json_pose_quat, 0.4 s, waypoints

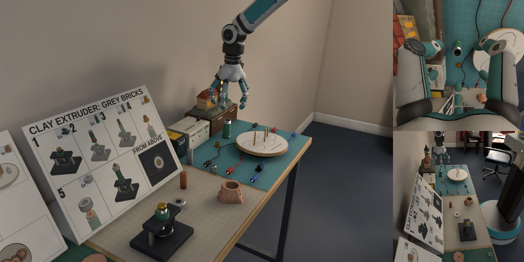R 678 -211 151, 0 0 -100, -50 86 0, 100, tips 0 -58 146, 55 -18 147, 34 47 147, -34 47 147, -55 -18 147. Camera 356 998 584, 32 -85 -41, -93 -36 2
{"arm": {"position": [0.678, -0.211, 0.151], "rotation": [0.002, -0.260, 0.966, 0.000], "gripper": 0.100, "thumb": [0.000, -0.058, 0.146], "index": [0.055, -0.018, 0.147], "middle": [0.034, 0.047, 0.147], "ring": [-0.034, 0.047, 0.147], "little": [-0.055, -0.018, 0.147]}}

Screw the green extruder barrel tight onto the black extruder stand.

{"arm": {"position": [0.679, -0.212, 0.138], "rotation": [0.001, -0.271, 0.963, 0.000], "gripper": 0.074, "thumb": [0.000, -0.043, 0.147], "index": [0.041, -0.013, 0.147], "middle": [0.025, 0.035, 0.147], "ring": [-0.025, 0.035, 0.147], "little": [-0.041, -0.013, 0.147]}}
